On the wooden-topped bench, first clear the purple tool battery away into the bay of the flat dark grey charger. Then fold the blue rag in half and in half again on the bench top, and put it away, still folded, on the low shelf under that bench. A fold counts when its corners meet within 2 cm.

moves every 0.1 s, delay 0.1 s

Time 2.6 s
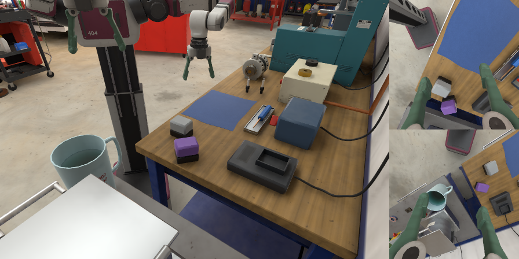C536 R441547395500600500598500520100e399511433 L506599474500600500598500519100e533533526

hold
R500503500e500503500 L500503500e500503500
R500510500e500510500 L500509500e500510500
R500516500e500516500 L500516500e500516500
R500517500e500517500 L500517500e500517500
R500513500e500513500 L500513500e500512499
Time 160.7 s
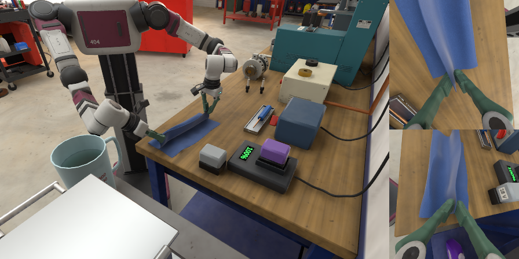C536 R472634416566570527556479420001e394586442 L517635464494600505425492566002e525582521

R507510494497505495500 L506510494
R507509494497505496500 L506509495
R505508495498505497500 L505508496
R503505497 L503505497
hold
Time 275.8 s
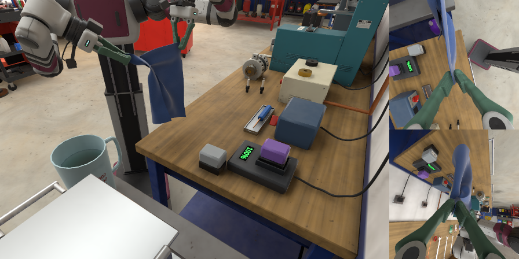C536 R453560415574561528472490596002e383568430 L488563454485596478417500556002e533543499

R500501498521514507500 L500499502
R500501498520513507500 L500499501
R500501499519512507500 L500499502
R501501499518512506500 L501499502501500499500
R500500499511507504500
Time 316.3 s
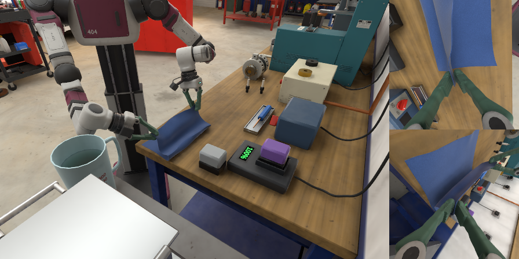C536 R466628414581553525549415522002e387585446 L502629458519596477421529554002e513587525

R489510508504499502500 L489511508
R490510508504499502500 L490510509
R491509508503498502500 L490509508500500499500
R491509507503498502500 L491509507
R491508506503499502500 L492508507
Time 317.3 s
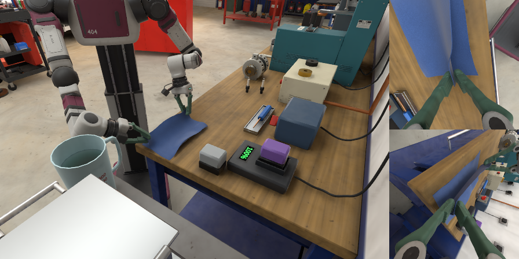C536 R457637421576555535553417514002e383589448 L493638465519595476421530553002e498596535

R494505504502499501500 L494506505
R495504504502500501500 L494505504
R497502502
L499500501
R500500500
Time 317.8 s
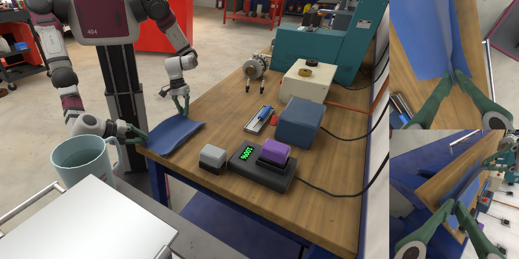C536 R455639423575554537554417512002e382590449 L490640467519595476421530553002e494598538

hold
hold
hold
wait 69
R501500502500499500500 L501500502
R502500503499499499500 L502500504
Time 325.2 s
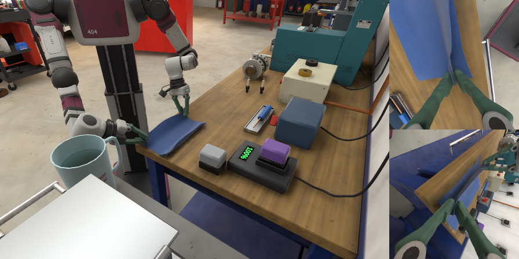C536 R455639423575554538554417513002e382590449 L491640467519595476421530553002e495597538

R503500504498499499500 L503500505
R502500505498499499520 L503500504500500500528
R501499503498499499500 L502500503
L501499501
R500498499499498500500
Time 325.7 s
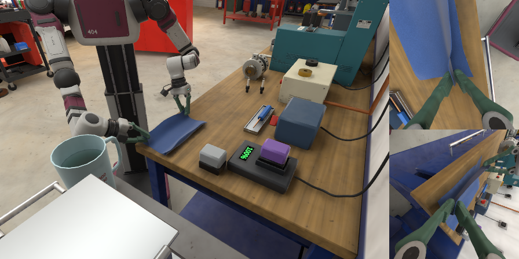C536 R457639425575554537552416516004e382591451 L492640469519595476421530553004e497596540

R500497499499498499500
R500498500499499499500 L500499500
R499499500
R496497499498499499500 L498496502
R491494496495497498500 L496492503
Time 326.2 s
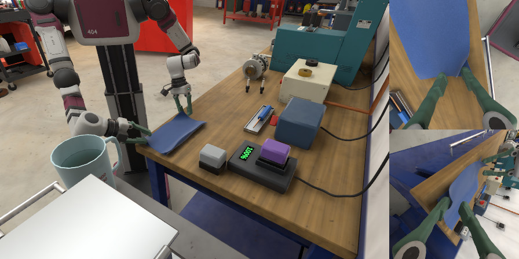C536 R456637424575554537551416520022e382591451 L492639469519595476421530553030e497595540

R487491494493495497500 L495488504
R485489493492494496500 L494485505
R482487491490492494500 L494483506
R481486491487490493503 L494482504500500500530
R487490494481486490500 L498487492500499501500
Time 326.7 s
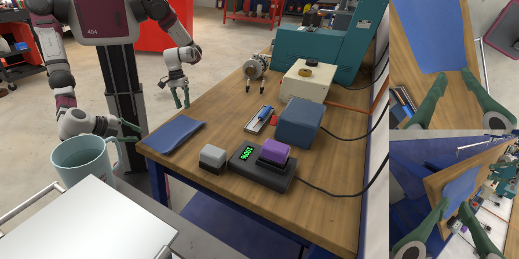C536 R448632420575555537541417539022e377593450 L489632472519595476421530553030e500594539

R493494497476482486507 L504495480501498502500
R493493496474481483500 L507498473502497503500
R490489495473481482512 L506498472501498503500
R487486495471480480500 L505498472501498503500
R485484495469480478506 L503497474501498503500
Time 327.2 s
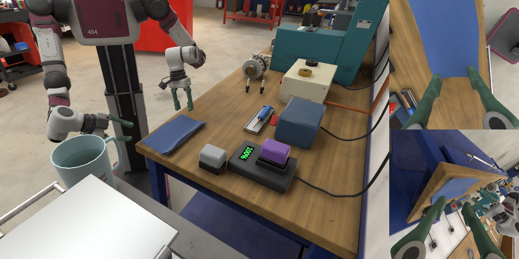C536 R441626417578549538492447585035e371594450 L491629458515596478417524550060e504595522

R484482496468480477500 L502496474501499503500
R483482497466479477507 L501497473501499503500
R484484497463479476500 L500498472501499503500
R485485498461479475505 L499498472501499504500
R487487499460480475500 L497499472501500504500
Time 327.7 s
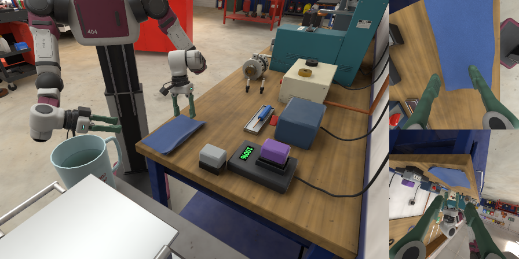C536 R433617416583540539452515586047e366594449 L491627444510598481415518549060e504596509

R490490499459480476500 L496499473501500504500
R494494500457480477500 L495499474501500504500
R498497500457481478500 L494500473501501504500
R500499500458482479500 L493501473501501504500
R500500500457482479500 L491501474501501505500
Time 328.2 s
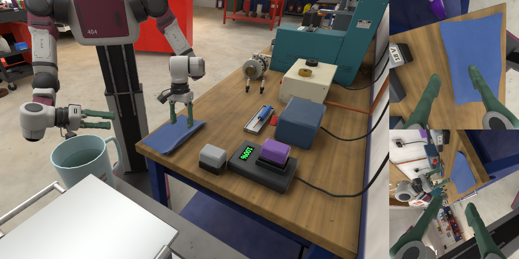C536 R429613415584536541456589513050e362594449 L488627427501599485414508550060e499595490

R500500500458482479500 L490501475501502505500
R500500500459482480500 L488501475501502504500
R500500500461483481500 L487501476501502504500
R500500500462484482500 L486501476501503505500
R500500501464485482500 L486501477501503505500
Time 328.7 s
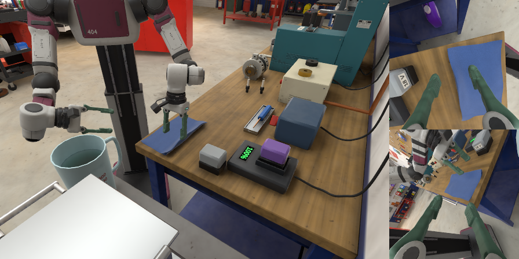C536 R429613415584536541494580441050e362594448 L482628415492599488416500554060e494592479

R500500501465485483500 L487501480501502504500
R500500500467485484500 L492501489
R500500500468486484500 L498500497
R500499501469487485500
R500499501471488487500
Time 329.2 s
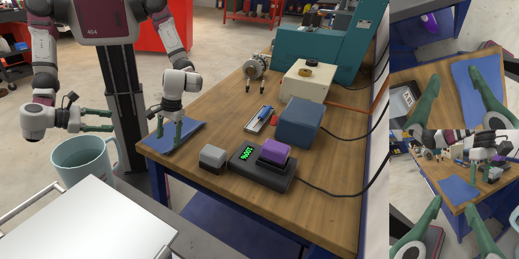C536 R429613415584536541537517409050e362594449 L478629408487599490417495556060e491589471

R500500500483492492500
R500500500495497497500
hold
R500500500
L500502500500501500490
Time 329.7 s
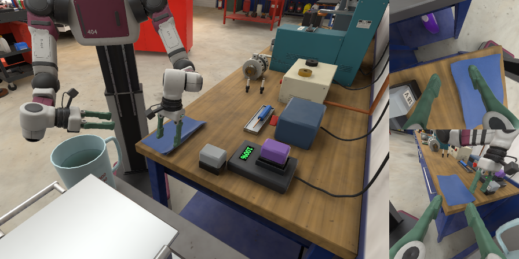C536 R429613415584536541544500410050e363594448 L478629408487599490417495556060e491589472

L500515500
R500500500 L501529500501500500500
L501530500
L501524501
L500516501
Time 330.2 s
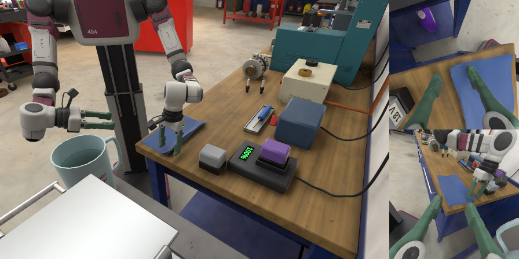C536 R429613415584536541544500410050e363594448 L478640407487599491417494556050e489591472

L500508500
L500503500
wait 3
L500501500
L500502500
hold
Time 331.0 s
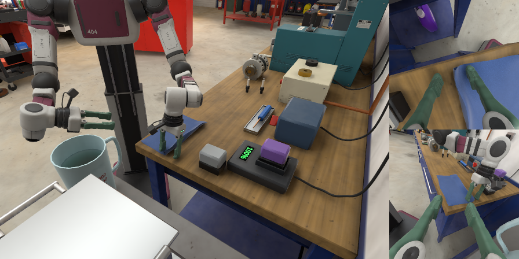C536 R429613415584536541544500410050e363594448 L478643408487599490417495556050e488591473

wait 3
L500503500
hold
hold
L499503501500500500492
L498503502500500501484
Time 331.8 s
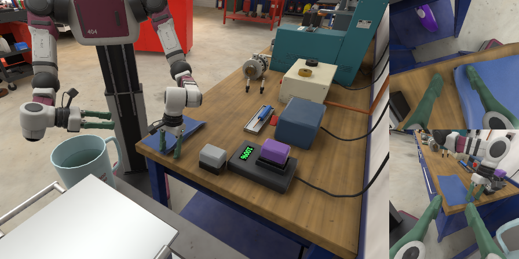C536 R429613415584536541544500410050e363594448 L478644408488599490417495556050e488592473

L497503502
L496503503501500501475
L495503504
L495503503501500500482
L497502502
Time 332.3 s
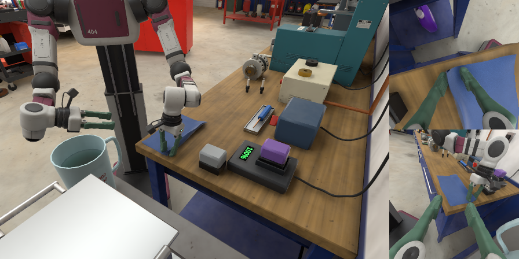C536 R429613415584536541544500410050e363594448 L477644409487599490417495556022e487593474

L498502501500500500491
L498502502500500501491
L498502502500500500493
L497502502
L497502502
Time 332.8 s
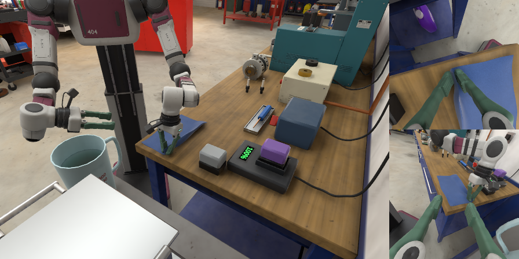C536 R429613415584536541544500410050e363594448 L476644409487599490418495556005e486593475

L498502502
hold
hold
hold
hold
L500497501499500501500
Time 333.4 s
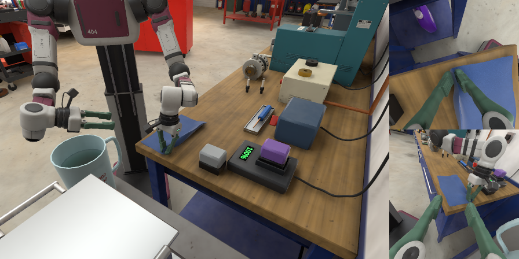C536 R429613415584536541544500410050e363594448 L475644410487599490418495556005e486594475

L500492502498501501500
L500489502497502501495
L499487501497502501500
L498486502497502501500
L497485503496502501500
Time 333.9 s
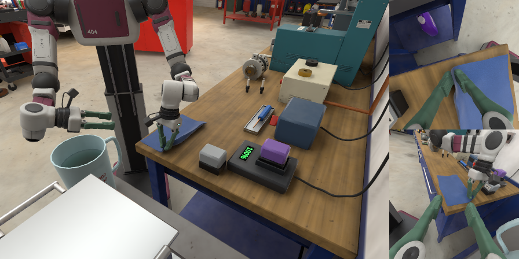C536 R429613415584536541544500410050e363594448 L475639410485598486419496559003e487595477

L497484503495502502500
L496482504495502502500
L495480505496502503500
L493479506496502503500
L491478508496501503500
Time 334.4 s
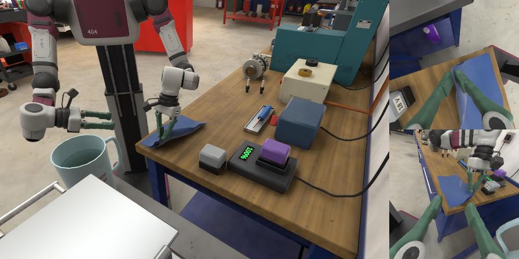C536 R429613415584536541544500410050e363594448 L472629413481595477421499562002e490595481

L490478509495501504500
L489478509495501504500
L489478509496501504500
L488478510496501504500
L488479511496501504500
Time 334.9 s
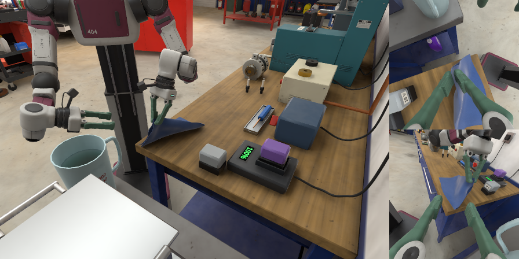C536 R429613415584536541544500410050e363594448 L466616418474591469422500563002e493596485

L489480511496501504500
L490481510496501504500
L491482508496500503500
L492483506496500503500
L494484504497500502500
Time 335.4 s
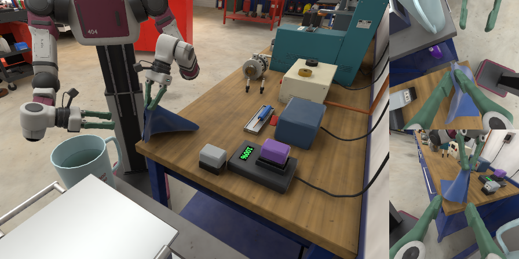C536 R429613415584536541544500410050e363594448 L461605424468587461423500564002e496595487

L495485504498501502500
L496487504498501502500
L497488503498500502500
L498489502498500501500
L498490502498500501500
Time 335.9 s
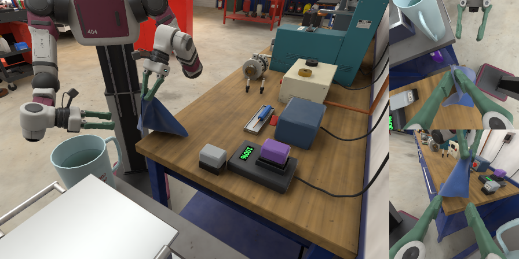C536 R429613415584536541544500410050e363594448 L459597426465583458423500564002e499593486

hold
hold
hold
hold
hold
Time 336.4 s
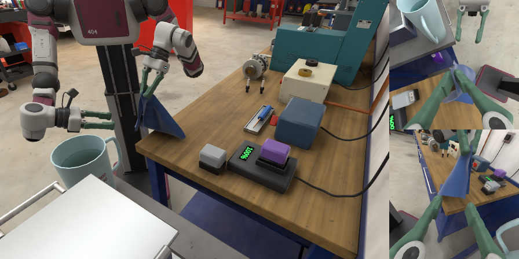C536 R429613415584536541544500410050e363594448 L458595426464583456423500564002e500592486

hold
hold
L500499500
hold
hold
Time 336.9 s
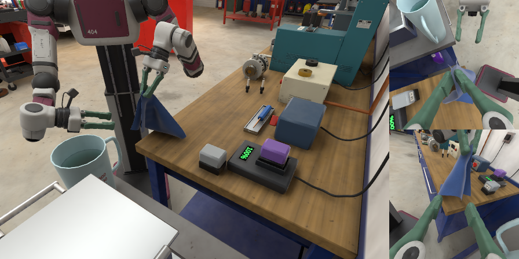C536 R429613415584536541544500410050e363594448 L458595426464583456423500564002e500592486

hold
hold
hold
hold
hold
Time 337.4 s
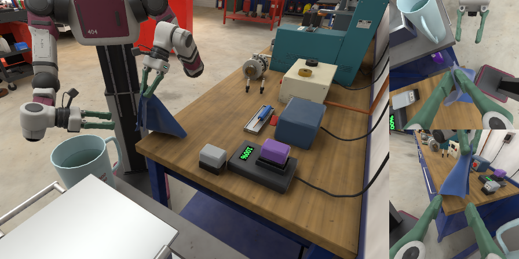C536 R429613415584536541544500410050e363594448 L458595426464583456423500564002e500592486

hold
hold
hold
hold
hold
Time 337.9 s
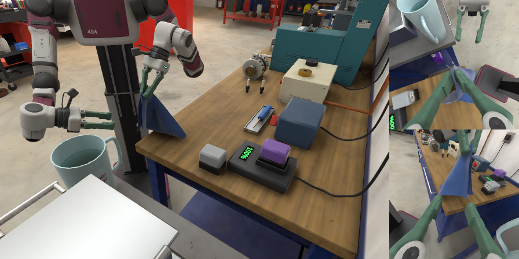C536 R429613415584536541544500410050e363594448 L458595426464583456423500564002e500592486

hold
hold
L500500500
hold
hold
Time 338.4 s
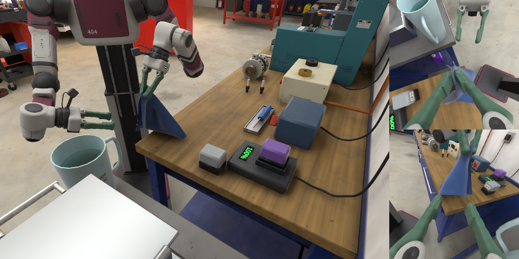C536 R429613415584536541544500410050e363594448 L458595426464583456423500564002e500592486

hold
hold
hold
hold
hold
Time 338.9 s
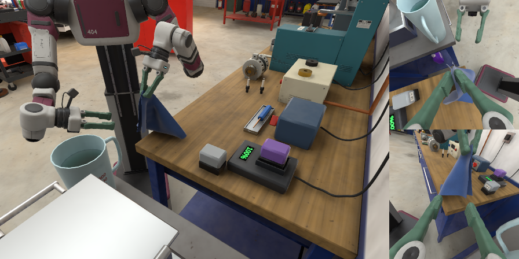C536 R429613415584536541544500410050e363594448 L458595426464583456423500564002e500592486

hold
hold
hold
hold
hold
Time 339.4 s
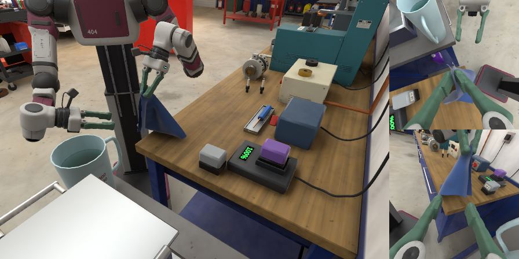C536 R429613415584536541544500410050e363594448 L458595426464583456423500564002e500592486

hold
hold
L500500499500504500500
L499501498500508501500
L499503498500511501500
L498504497500513501500
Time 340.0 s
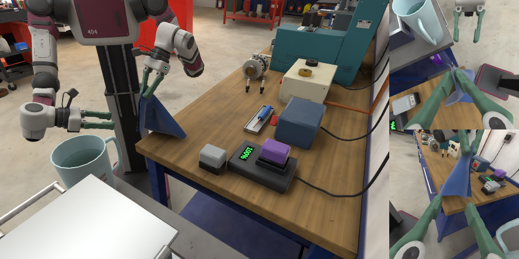C536 R429613415584536541544500410050e363594448 L458596426459582461431500572002e501591485

L498505496500515501500
L497505496500516501500
L496504496501516501500
L496504496501514500500
L496505496500511500500
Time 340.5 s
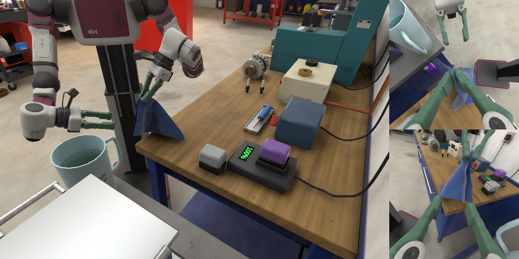C536 R430613415584536541544500410050e363594448 L457598424448582476455497589002e498591481

L496503497500509500500
L498501499500505500500
hold
L500500500500500500500
hold
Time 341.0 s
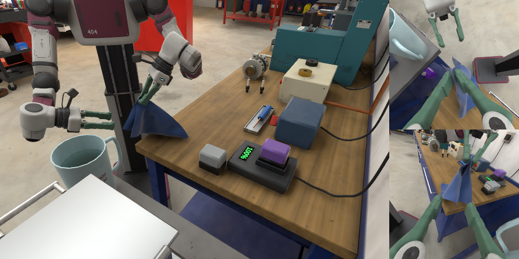C536 R429613415584536541544500410050e363594448 L456599423445581481463497593002e497590479

hold
hold
hold
hold
hold
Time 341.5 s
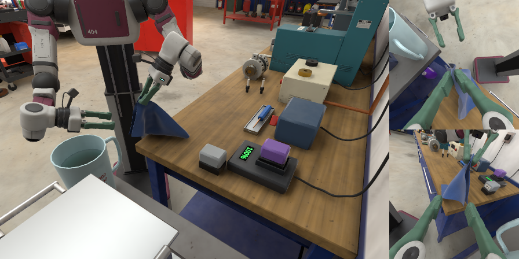C536 R430613415584536541544500410050e363594448 L456599423445582481463497593002e497590479

hold
hold
hold
hold
L499500500
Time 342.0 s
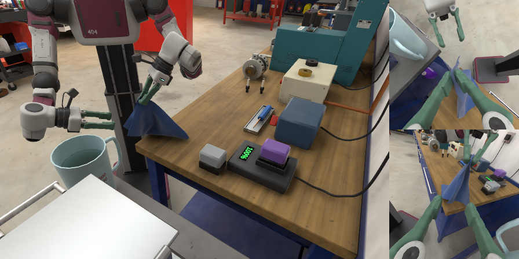C536 R429613415584536541544500410050e363594448 L456599423445582481463497593002e497590479

hold
hold
hold
hold
hold
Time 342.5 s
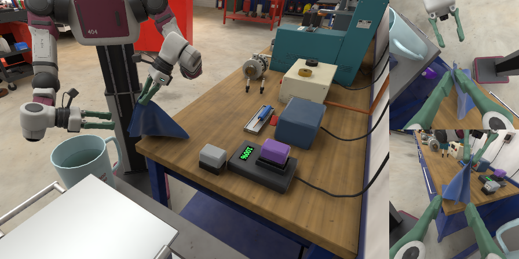C536 R430613415584536541544500410050e363594448 L456599423445581481463497593002e497591479

hold
hold
hold
hold
hold
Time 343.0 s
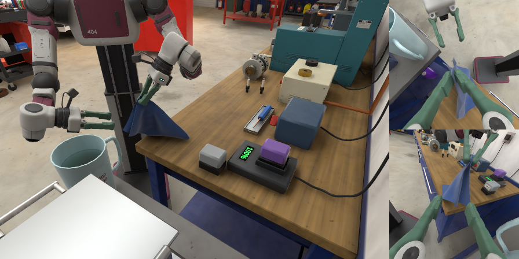C536 R429613415584536541544500410050e363594448 L455599423445582481463497593002e497591479

L500500500500500500500
hold
hold
hold
hold
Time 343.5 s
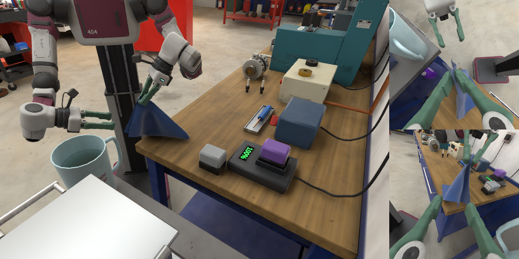C536 R429613415584536541544500410050e363594448 L455599423445581480463497593002e497591479

hold
hold
hold
hold
hold
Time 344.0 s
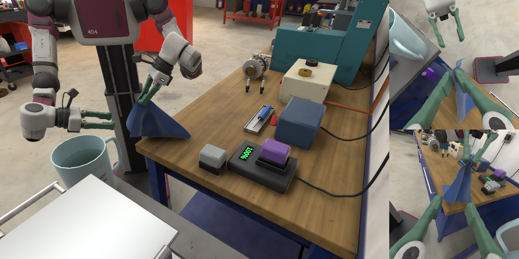C536 R429613415584536541544500410050e363594448 L456599423445581481463497593002e497591479

hold
hold
hold
hold
hold
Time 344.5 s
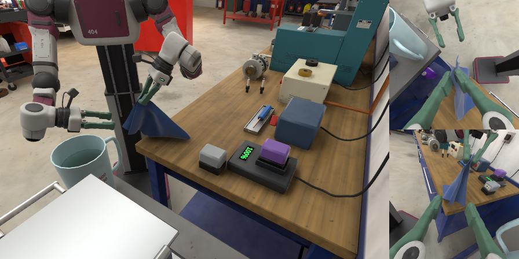C536 R429613415584536541544500410050e363594448 L456599423445581480463497593002e497591479

hold
hold
hold
hold
hold
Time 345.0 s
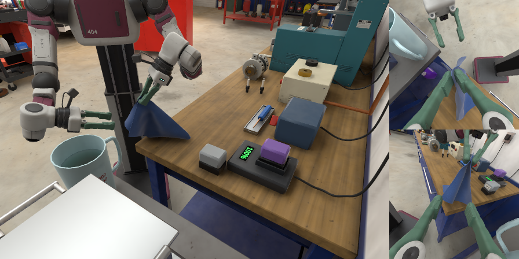C536 R429613415584536541544500410050e363594448 L456599423445581481463497593002e497591479

hold
hold
hold
hold
hold
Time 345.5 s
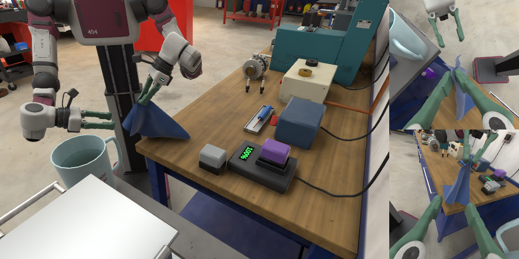C536 R430613415584536541544500410050e363594448 L456599423445581481463497593002e497591479

hold
hold
hold
hold
hold
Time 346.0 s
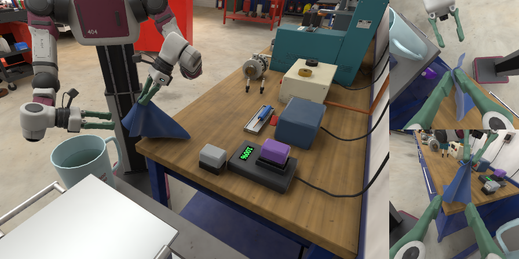C536 R430613415584536541544500410050e363594448 L456599423445581481463497593002e497591479

hold
hold
hold
hold
hold
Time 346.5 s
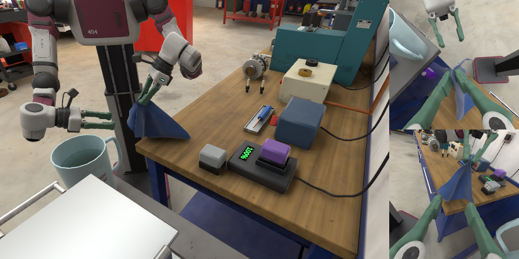C536 R429613415584536541544500410050e363594448 L456599423445581480463497593002e497591479

hold
hold
hold
hold
hold
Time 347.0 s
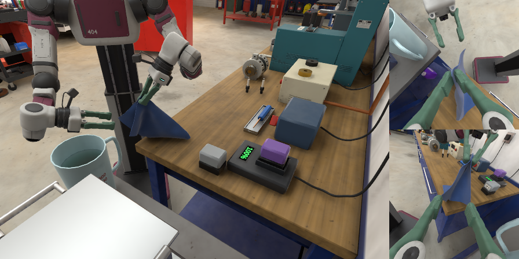C536 R429613415584536541544500410050e363594448 L456599423445581481463497593002e497591479

hold
hold
hold
hold
hold
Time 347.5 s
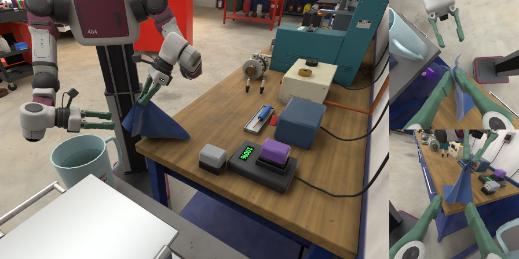C536 R429613415584536541544500410050e363594448 L456599423445581481463497593002e497591479

hold
hold
hold
hold
hold
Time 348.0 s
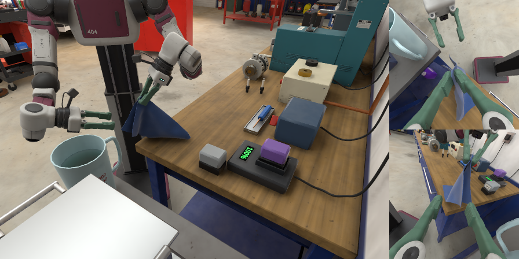C536 R429613415584536541544500410050e363594448 L456599423445581481463497593002e497591479

hold
hold
hold
hold
hold
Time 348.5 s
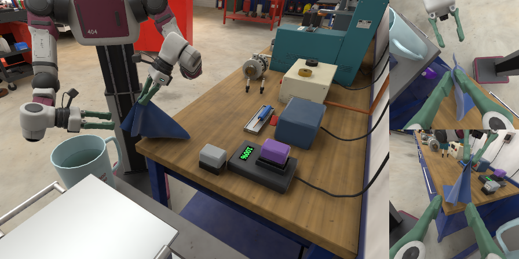C536 R429613415584536541544500410050e363594448 L455599423445581481463497593002e497591479

hold
hold
hold
hold
hold
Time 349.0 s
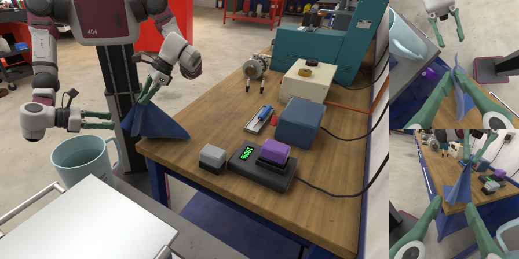C536 R429613415584536541544500410050e363594448 L455599423445581481463497593002e497591479

hold
hold
hold
hold
hold
